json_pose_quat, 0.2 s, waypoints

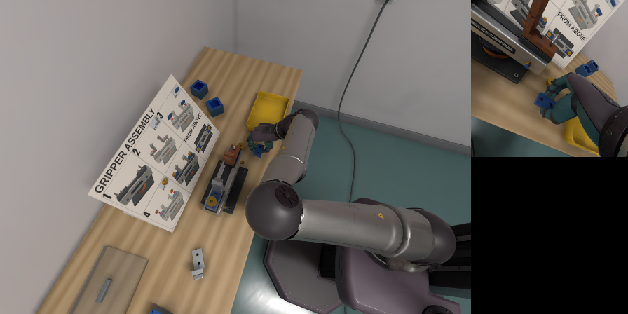R 459 -224 39, 0 1 -100, 100 -3 0, 25, tips 16 25 124, 24 65 125, 6 65 125, -10 43 56, -22 42 51. Camera 418 182 764, 14 -43 -89, -95 -32 0
{"arm": {"position": [0.459, -0.224, 0.039], "rotation": [0.004, -0.717, -0.697, -0.006], "gripper": 0.025, "thumb": [0.016, 0.025, 0.124], "index": [0.024, 0.065, 0.125], "middle": [0.006, 0.065, 0.125], "ring": [-0.010, 0.043, 0.056], "little": [-0.022, 0.042, 0.051]}}

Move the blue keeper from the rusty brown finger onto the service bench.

{"arm": {"position": [0.459, -0.224, 0.018], "rotation": [0.003, -0.717, -0.697, -0.006], "gripper": 0.010, "thumb": [0.018, 0.043, 0.120], "index": [0.022, 0.055, 0.122], "middle": [0.006, 0.058, 0.122], "ring": [-0.011, 0.043, 0.056], "little": [-0.021, 0.042, 0.051]}}
